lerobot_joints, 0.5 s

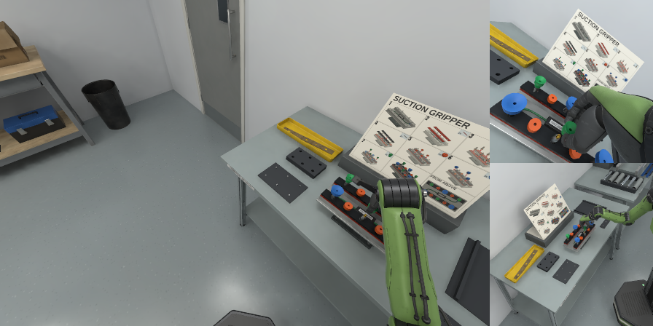R joints 14 24 112 -97 40, 510 -332 1031, -1 0 -100, 76 -65 -1, 16, tips 16 29 124, 23 60 125, 6 61 125, -10 43 56. Torso joints 844. Base. Camera 128 13 1598, 66 11 -74, 17 -99 0
{"j1.pos": 13.8, "j2.pos": 23.8, "j3.pos": 111.7, "j4.pos": -97.5, "j5.pos": 40.5, "grip.pos": 17, "thumb_x.pos": 15.5, "thumb_y.pos": 29.5, "thumb_z.pos": 123.9, "index_x.pos": 23.2, "index_y.pos": 60.5, "index_z.pos": 125.2, "middle_x.pos": 6.5, "middle_y.pos": 61.0, "middle_z.pos": 125.4, "ring_x.pos": -9.9, "ring_y.pos": 42.8, "ring_z.pos": 55.8, "t1.pos": 844.3, "forward.pos": 0.0, "left.pos": 0.0, "turn_left.pos": 0.0}

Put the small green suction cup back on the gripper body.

{"j1.pos": 12.6, "j2.pos": 23.6, "j3.pos": 110.0, "j4.pos": -94.2, "j5.pos": 40.0, "grip.pos": 2, "thumb_x.pos": 16.5, "thumb_y.pos": 42.9, "thumb_z.pos": 120.1, "index_x.pos": 22.2, "index_y.pos": 53.9, "index_z.pos": 123.2, "middle_x.pos": 6.0, "middle_y.pos": 53.5, "middle_z.pos": 122.5, "ring_x.pos": -9.9, "ring_y.pos": 42.4, "ring_z.pos": 56.1, "t1.pos": 844.3, "forward.pos": 0.0, "left.pos": 0.0, "turn_left.pos": 0.0}
